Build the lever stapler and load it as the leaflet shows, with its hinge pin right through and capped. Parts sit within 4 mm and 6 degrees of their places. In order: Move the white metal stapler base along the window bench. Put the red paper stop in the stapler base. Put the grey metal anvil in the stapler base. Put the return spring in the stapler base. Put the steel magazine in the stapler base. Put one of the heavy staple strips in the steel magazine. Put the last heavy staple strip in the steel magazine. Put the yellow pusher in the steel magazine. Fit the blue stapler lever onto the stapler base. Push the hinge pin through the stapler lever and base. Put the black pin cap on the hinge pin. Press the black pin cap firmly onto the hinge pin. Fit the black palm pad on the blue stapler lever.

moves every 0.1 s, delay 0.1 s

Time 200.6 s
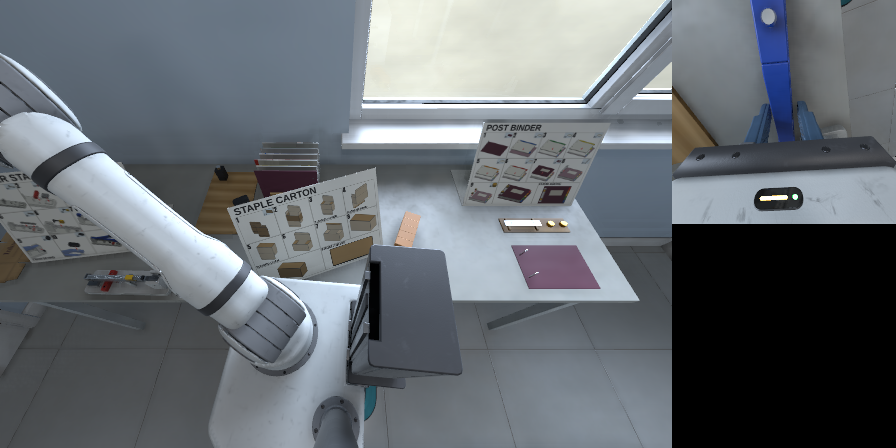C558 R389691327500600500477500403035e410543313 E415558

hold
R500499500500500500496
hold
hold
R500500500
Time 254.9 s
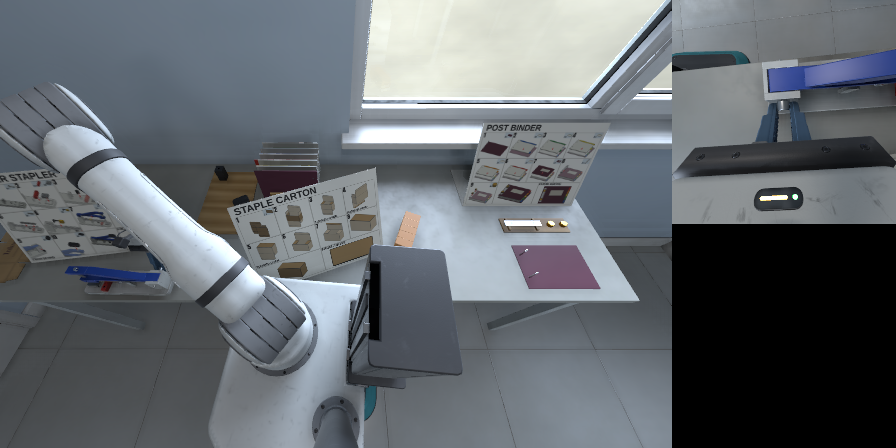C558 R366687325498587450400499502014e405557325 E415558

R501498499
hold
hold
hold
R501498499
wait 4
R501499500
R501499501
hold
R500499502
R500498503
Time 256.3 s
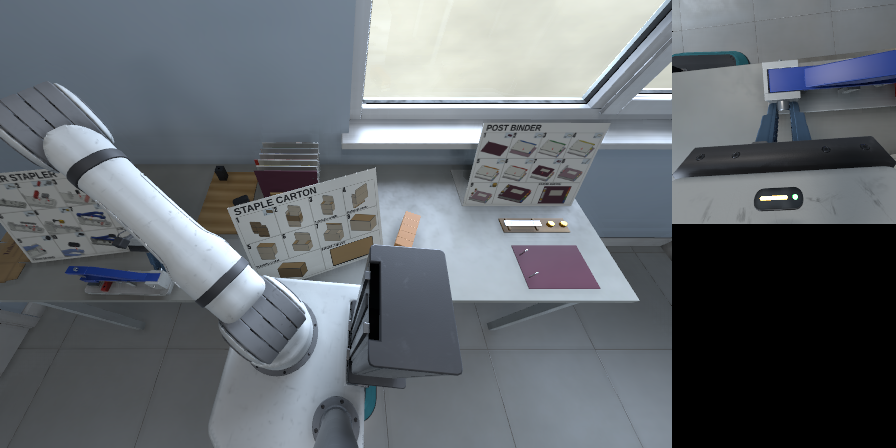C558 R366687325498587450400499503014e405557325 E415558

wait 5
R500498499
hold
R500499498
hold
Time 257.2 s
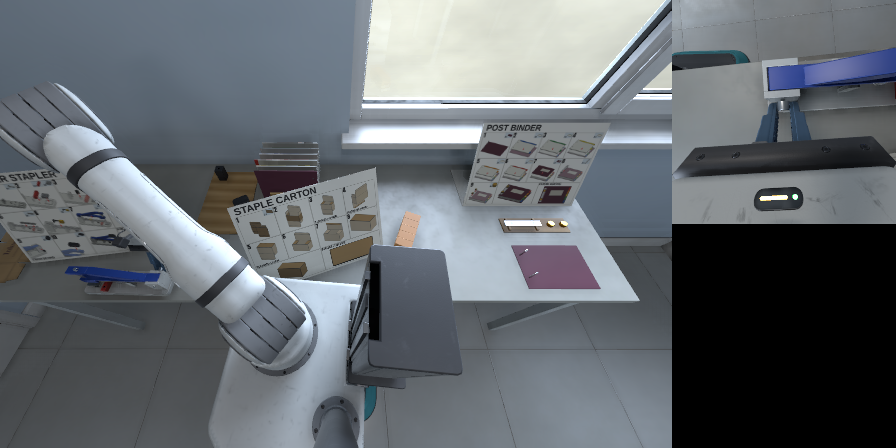C558 R366687325498587450400499502014e405557325 E415558

R500499498
R500499498
hold
hold
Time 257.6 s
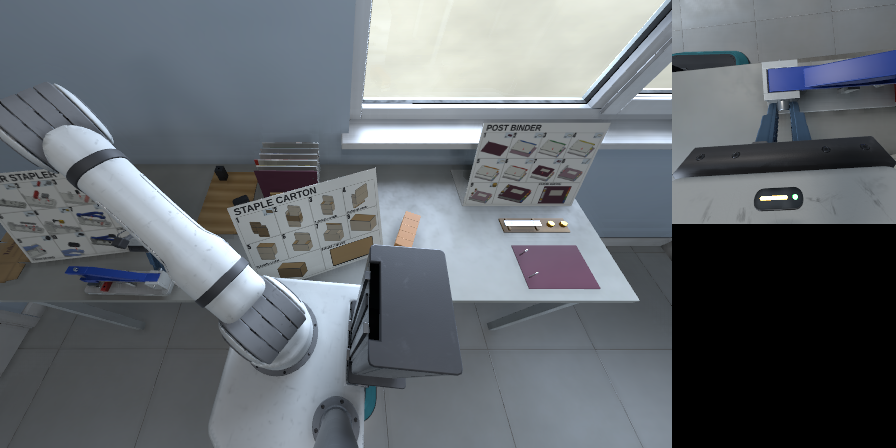C558 R366687325498587450400499502014e405557324 E415558

hold
R501499499
hold
R501500499
R500500499
hold
hold
R500499499
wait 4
R501499498
hold
hold
R501500498
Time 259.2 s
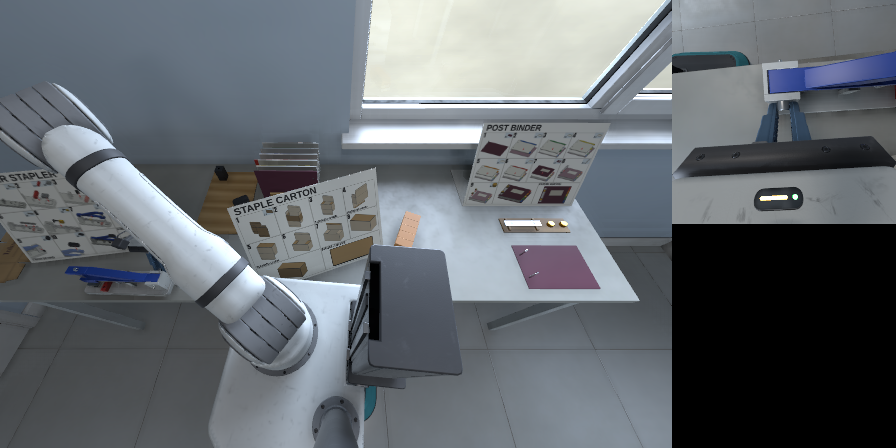C558 R366687324498587450400499502014e405556324 E415558

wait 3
R500500499
R500500500
hold
R500499501
hold
hold
R500499501
hold
hold
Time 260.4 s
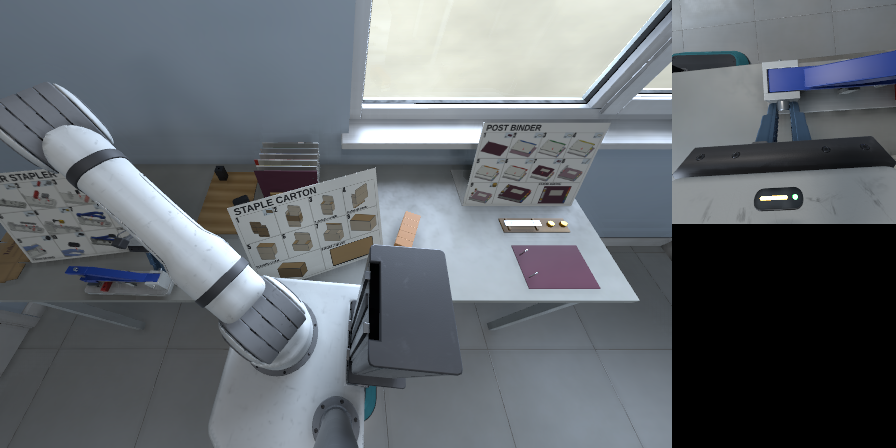C558 R366687325498587450400499502014e405557325 E415558

hold
hold
hold
R500499499
hold
hold
R500499499
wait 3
R500499500500500500516
hold
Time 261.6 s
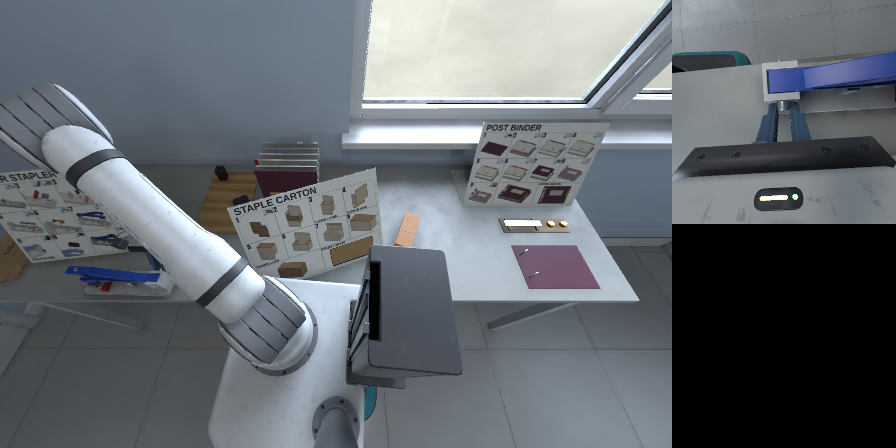C558 R366687324498587450400499502014e405557324 E415558

hold
hold
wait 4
R501499501
R501497502
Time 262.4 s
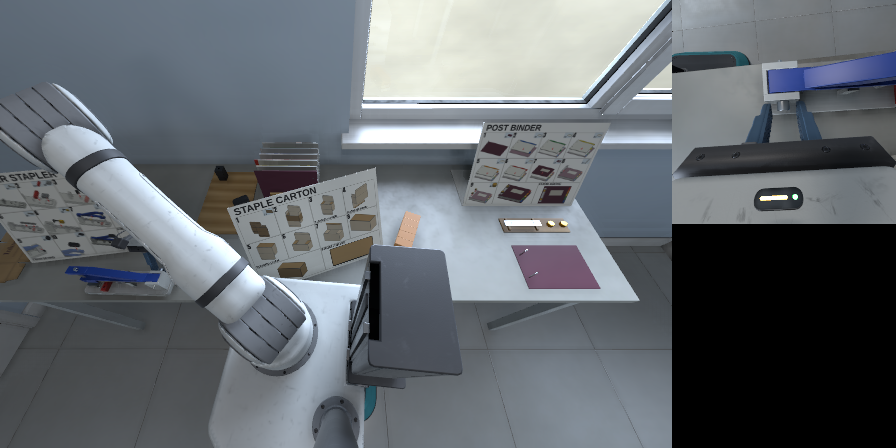C558 R366687325498587450400499502030e405557324 E415558

R501493505
R501489508
R502484509
R502482508
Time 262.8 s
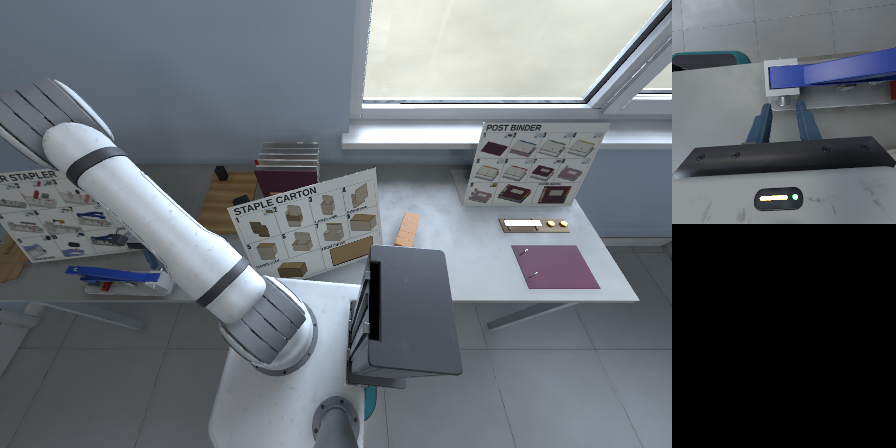C558 R366684327498587450400499502030e407554325 E415558

R502485506
R502490504
hold
R501499501
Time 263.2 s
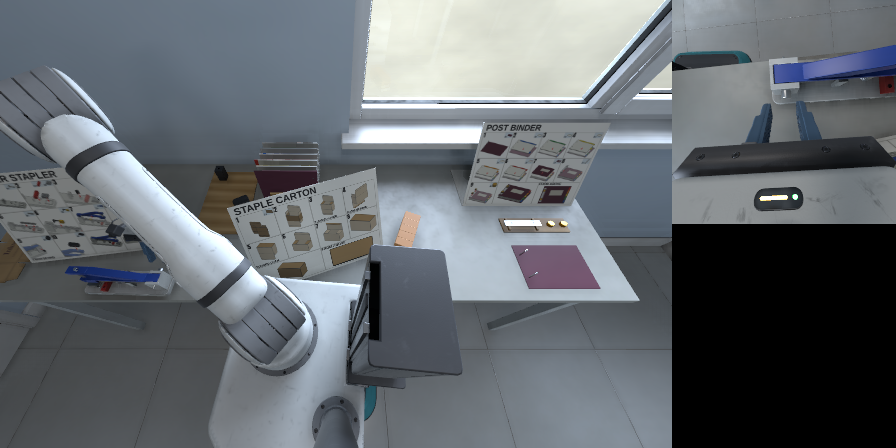C558 R367678329498587450400499502030e410551324 E415558

hold
R500500500
R501500500
R505500504501500500500
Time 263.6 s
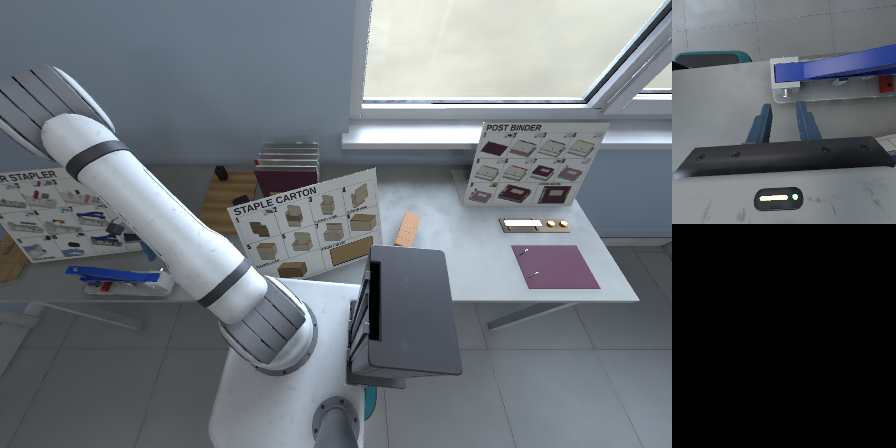C558 R367678330498587450400499502030e410551324 E415558

R511500510502499500500
R521500517503498500500
R529499523503497500500
R533499526504497500500
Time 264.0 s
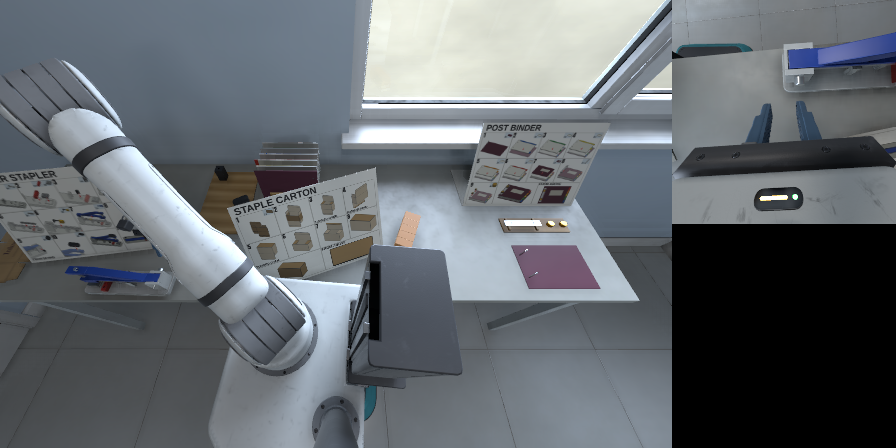C558 R375678336500589454400499499030e414550327 E415558

R535499527505497500500
R536501528505497500500
R536502528504497500500
R535505527504497500500
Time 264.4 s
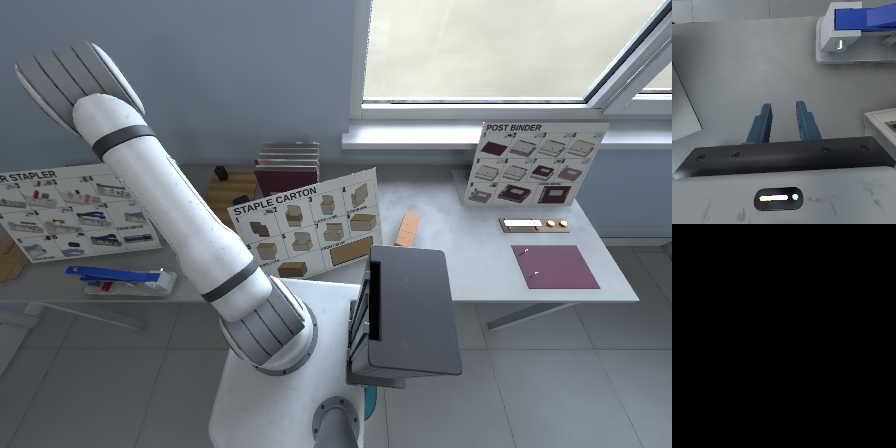C558 R391678348501591459400499495030e423547333 E415558

R536507526504497500500
R537508525503498499500
R536509526503498499500
R532511523503498500500
